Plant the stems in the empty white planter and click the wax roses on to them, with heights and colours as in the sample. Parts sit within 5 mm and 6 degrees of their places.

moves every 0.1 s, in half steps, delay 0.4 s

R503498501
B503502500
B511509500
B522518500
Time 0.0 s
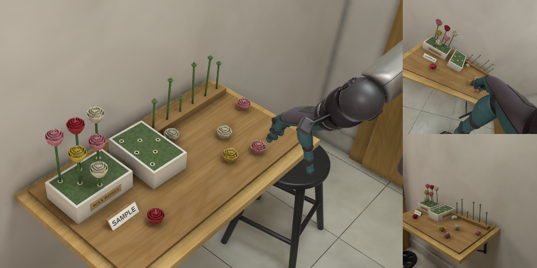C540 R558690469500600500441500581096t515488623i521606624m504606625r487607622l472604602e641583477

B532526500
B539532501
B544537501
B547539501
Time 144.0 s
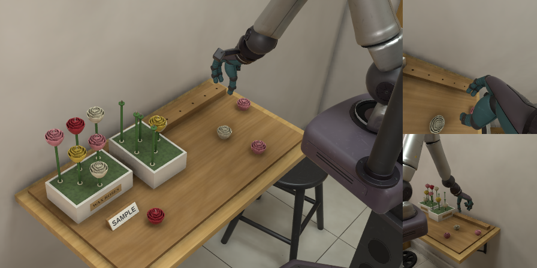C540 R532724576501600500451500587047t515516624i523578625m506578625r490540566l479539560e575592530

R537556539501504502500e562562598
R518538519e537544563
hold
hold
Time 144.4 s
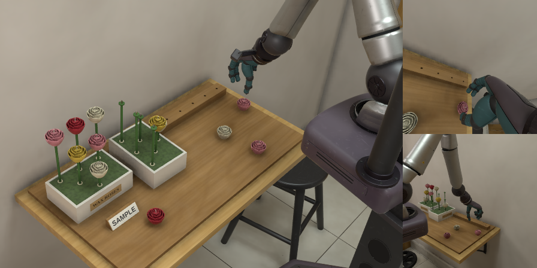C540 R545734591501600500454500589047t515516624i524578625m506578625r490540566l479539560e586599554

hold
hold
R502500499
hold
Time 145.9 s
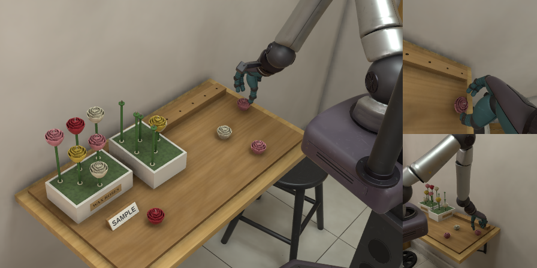C540 R549747596500600500456500590047t515516624i523578625m506578625r490540566l479539560e597614574

hold
hold
hold
Rt500505500i500495500m500495500
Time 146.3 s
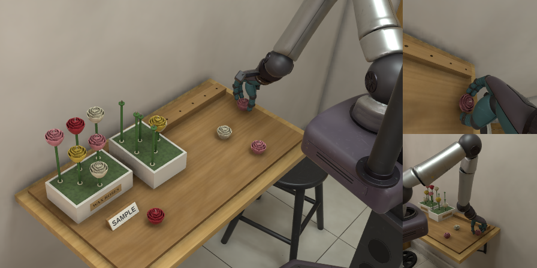C540 R549754596500600500456500590047t515516624i523578625m506578625r490540566l479539560e598621579

hold
Rt500505500i500495500m500495500
Rt500504500i500495500m500495500
Rt500499500i500495500m500495500
Rt501504500i500499500m500499500
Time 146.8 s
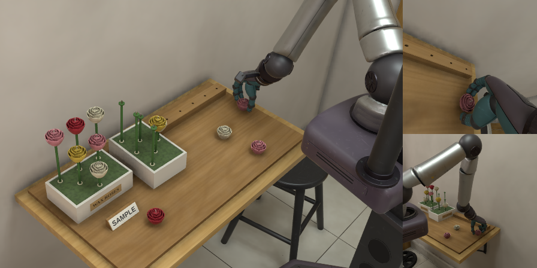C540 R549754596500600500456500590045t515517624i523577625m506577625r490540566l479539560e598621579

Rt501511498i500498499m500498499r500500497l500501498
Rt502517497i499496499m500496498l501500497
R502490499t501515497i499494499m500494498r500500497l501500497
R499472498t501514497i499491499m500492498r500500497l501500497
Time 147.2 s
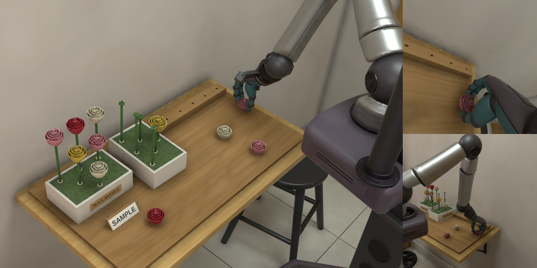C540 R549754596500600500456500590037t515519625i524571626m506571626r490540566l479539560e598621579

R489450487500506500500i499491498r500500497
R468432472500514500500r500500497l500500498
R443424453500524500500r500500497l500500498
R425422439500532500500e421434419
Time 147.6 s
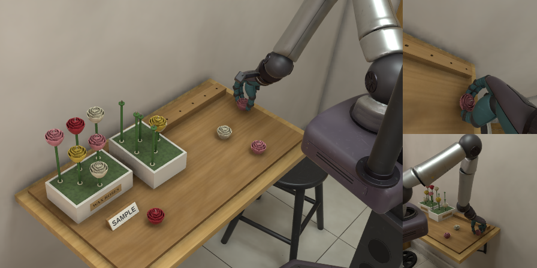C540 R549754596500600500456500590035t515522624i524572625m506572625r490540563l479539557e598621579

R414424428500538500500t501515497i499493499r500501497l500501498
R409428421500544500500
R409432420500546500500
R411436421498548501500r499501499l500501499
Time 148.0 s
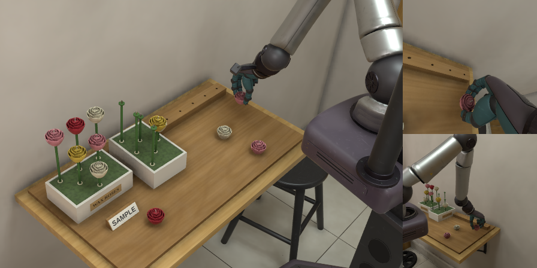C540 R545745593500600500461500592034t515521624i524571625m506571625r490540560l479539554e595613573

R413440420497548499500
R414444422497548499500e443508464
R416446421497548499500r500502499l500501499e440516467
R416448421497548499500e439522470
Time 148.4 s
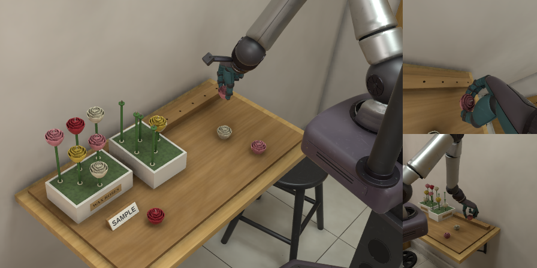C540 R530733582500600501483499598034t515521624i524571625m506571625r491541557l479540552e582605560

R414448422498550501500e433528466
R414450422498548501500e431534465
R411450421500548500500e426540460
R409450420500548500500e422546455
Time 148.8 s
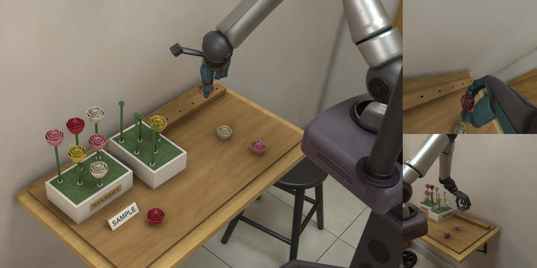C540 R516724570500600500509500600034t515521624i524571625m506571625r490542556l478541551e573605553

R405452417500546500500e418552450
R403454415498546501500
R403460415498542501500
R406468418500538500500
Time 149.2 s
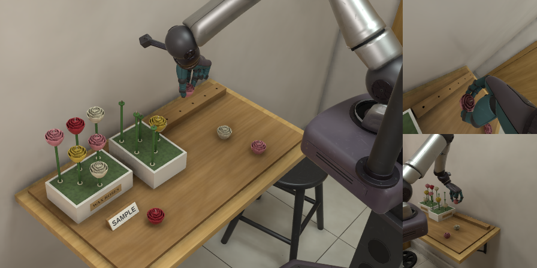C540 R502716558500600500535500594034t515521624i524571625m506571625r490543556l478542551e562610548

R421484430500528500500
R444504451500520500500
R469514471
hold
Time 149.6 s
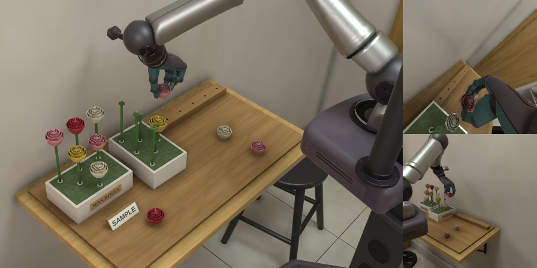C540 R486709545500600500558500582034t515521624i524571625m506571625r490543556l478542551e550618539

hold
hold
R502500499
hold
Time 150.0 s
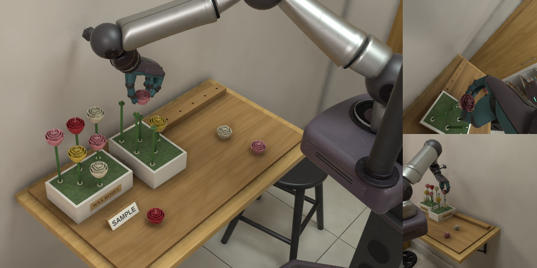C540 R475708536500600500568500573034t515521624i524571625m506571625r490543556l478542551e540628530

hold
hold
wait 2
R504510500e496514506
R504524500
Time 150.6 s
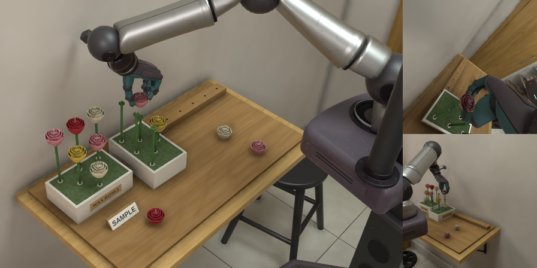C540 R474709535500600500568500573034t515521624i524571625m506571625r490543556l478542551e539629530

R505536502
R504538505
R503532503
R503524503
R504516500
R504510499
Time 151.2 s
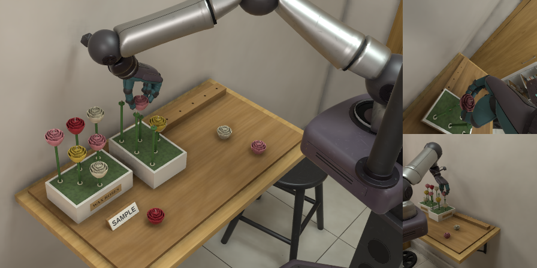C540 R475713535500600500568500573034t515521624i524571625m506571625r490543556l478542551e539631530

R501508497
R498508494
hold
hold
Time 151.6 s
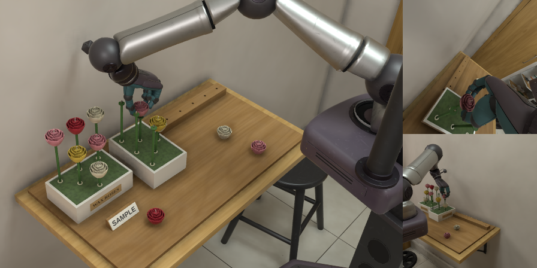C540 R475717536500600500568500573034t515521624i524571625m506571625r490543556l478542551e538633531

hold
hold
hold
Rt500507499i500496499m500496499
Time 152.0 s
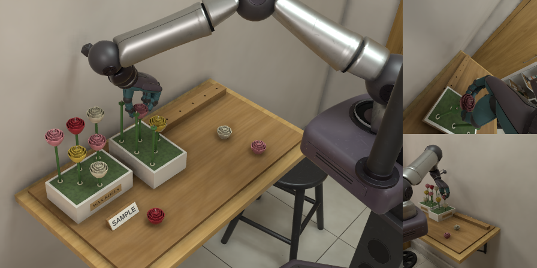C540 R474719535500600500568500573034t515521624i524571625m506571625r490543556l478542551e537634530

Rt500499500i500499500m500499500
Rt500498500i500502500m500502500
Rt500497500i500505500m500505500
Rt500497500
Ri500503500m500503500
Rt500499500r500499502l500499501
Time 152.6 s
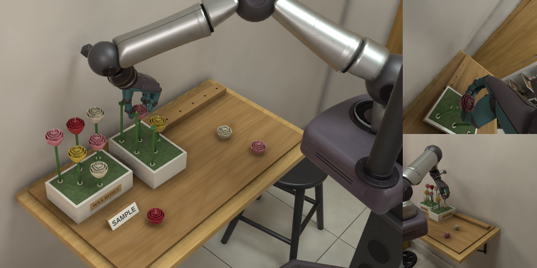C540 R474719535500600500568500573037t515519625i524572626m506571625r490543556l478542551e537634530

Rm500501500r500498506l501498505
R502488499r500498504l500498504
R502468499r500498506l501499506
R502460499r500499505
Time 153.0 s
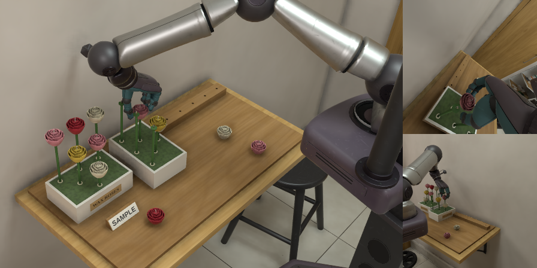C540 R474719535500600500568500573045t515517625i524576625m506576625r490543556l478542551e537634530

R503466501l501499504
R503478501r500500502l500500502
Rl500500501
hold
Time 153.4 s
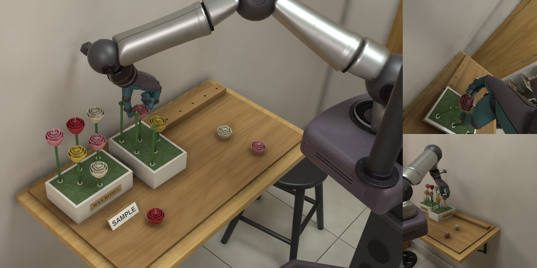C540 R474717535500600500568500573045t515516624i524577626m506577625r490540563l479540557e538634530

hold
Rt500512500i500488500m500488500
hold
Rt500502500i500498500m500499500
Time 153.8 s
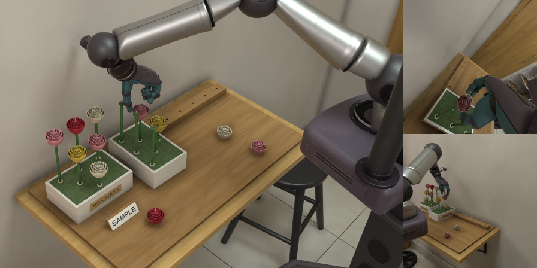C540 R474713535500600500568500573045t515516624i524577626m506577625r490540566l479539560e538632530

Rt501507499i499497499m500497499r500500499l500500499
Rt501502499r500500501l501500500
Rt501507498i499493499m500493498r500500499l500500499
Rt501510497i500493499m500494498r500500497l500500497
Rt501511497m500495498l501500497
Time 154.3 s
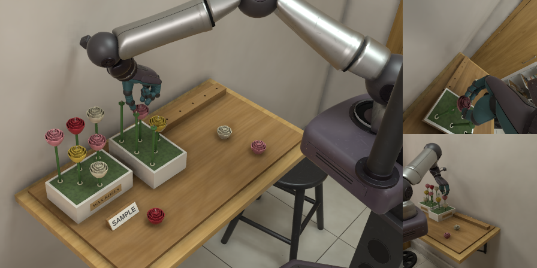C540 R474713535500600500568500573026t515526625i524567626m506568626r490540566l479539560e538632530

Rt499497502i501503501m500502502r500500502l500500502
Rt499495502i500502501m500501502r500500502l500500502
Rt499492503i500504501m500503502r500500502
Rt500496501r500500501l500500501
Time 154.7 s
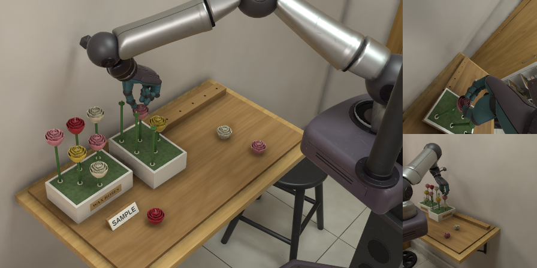C540 R474713535500600500568500573014t516533623i523561624m506562624r490540564l479539558e538632530

hold
hold
R507502502
R509508501
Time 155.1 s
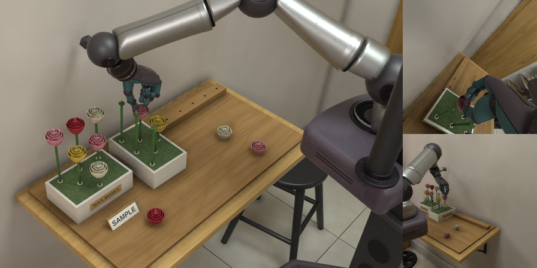C540 R474713535500600500568500573016t515532624i523563625m506563625r490540565l479539559e538632530

R510514503
R509518501
R506522500
R506526500
hold
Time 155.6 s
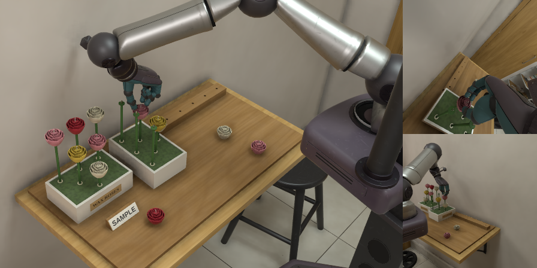C540 R474714535500600500568500573020t515529624i523564625m506564626r490540566l478539560e538631530

R504522499t499501500m500499500
hold
Rt499502500
R501506497t500502500i500499500m500499500
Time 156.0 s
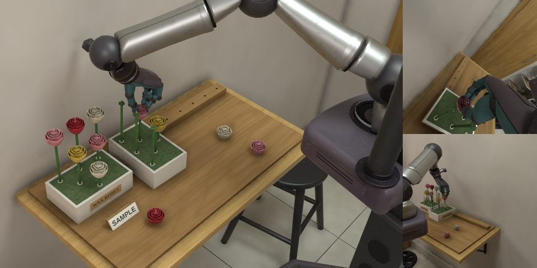C540 R475716536500600500569500573021t515528624i523564625m506565625r490540566l478539560e538632530

R500496496t501506499i500497499m500497499r500500499l501500499e499506503
R500494496t501507499i500496499m500496499r500500497l501500497
hold
Rr500500497l500500497
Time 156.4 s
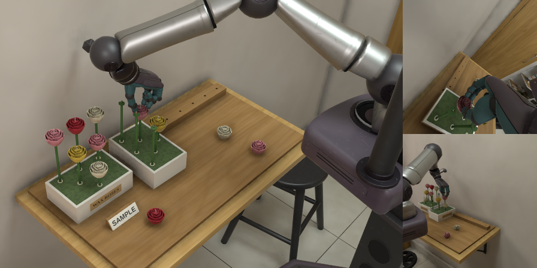C540 R475716536500600500569500573022t515528624i524564625m506566625r490540566l478539560e538632530

Rr500501498
Rt501507498m500496499r500501498l500501498
R503498501t500506498r500501498l500501498
Rt500504499m500497499r499501498
